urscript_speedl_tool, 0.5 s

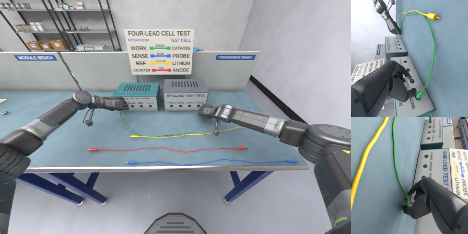R 194 510 570, 28 71 65, -92 0 40, 16, tips 15 25 124, 15 70 126, 6 43 74, -10 40 66, -21 39 60. L -318 450 559, -1 70 71, -100 0 -1, 16, tips 15 -25 124, 15 -68 125, 7 -44 74, -10 -40 66, -22 -39 60. Base. Head 0 40. Camera 523, 0 68 73, 100 0 0

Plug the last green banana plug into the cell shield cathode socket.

speedl(in_tool([0.000, 0.000, 0.000, 0.00, 0.00, 0.00]), a=5) # right
rq_move(247) # right
set_thumb([0.000, 0.017, -0.002]) # right
set_index([0.001, -0.016, -0.003]) # right
set_middle([0.000, 0.000, -0.006]) # right
set_ring([0.000, 0.000, -0.008]) # right
set_little([0.002, 0.000, -0.008]) # right
speedl(in_tool([0.000, 0.000, 0.000, 0.00, 0.00, 0.00]), a=5) # left
rq_move(212) # left
set_thumb([0.000, 0.000, 0.000]) # left
set_index([0.000, 0.000, 0.000]) # left
set_middle([0.000, 0.000, 0.000]) # left
set_ring([0.000, 0.000, 0.000]) # left
set_little([0.000, 0.000, 0.000]) # left
set_base([0.000, 0.000, 0.000])
set_head([0.00, 0.00])
